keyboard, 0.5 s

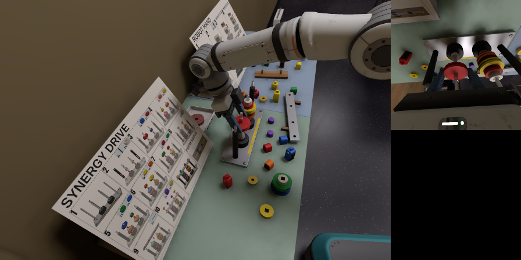R 76 526 504, 41 90 -16, 37 0 93, 56. Camera 638, -9 73 67, 99 12 0

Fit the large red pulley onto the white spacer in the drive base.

> f41 x10
